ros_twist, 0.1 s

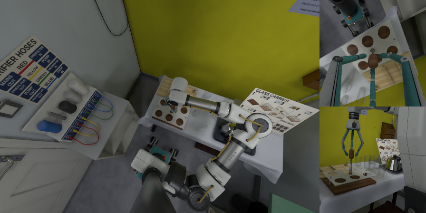R 455 85 194, 1 0 -100, 80 60 1, 46, tips 0 -30 199, 25 15 199, -25 14 199. Base. Camera 135 23 994, 31 18 -93, 48 -88 0

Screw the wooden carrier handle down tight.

twist: {linear: {x: -0.001, y: 0.001, z: -0.006}, angular: {x: -0.05, y: 0.04, z: 2.05}}
gripper: {position: 0.046}
thumb: {thumb_x: 0.000, thumb_y: 0.000, thumb_z: 0.000}
index: {index_x: 0.000, index_y: 0.000, index_z: 0.000}
middle: {middle_x: 0.000, middle_y: 0.000, middle_z: 0.000}
cmd_vel: {linear: {x: 0.000, y: 0.000}, angular: {z: 0.00}}
